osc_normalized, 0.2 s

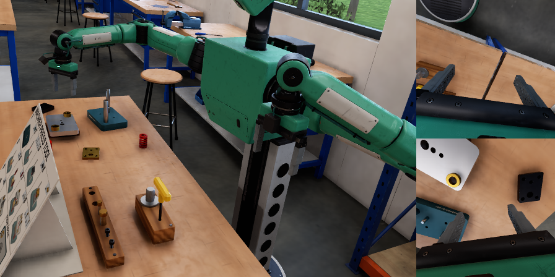R 500 -622 1000, 0 1 -100, 54 -84 -1, 80. L 332 417 1172, 0 0 -100, 0 100 0, 110. Base. Camera 970 955 1592, -56 -70 -43, -81 58 11

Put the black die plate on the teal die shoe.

[0.167, -0.251, -0.072, -0.007, 0.003, -0.025, -0.45, 0.000, 0.000, 0.000, 0.000, 0.000, 0.000, -1.00, 0.000, 0.000, 0.000]
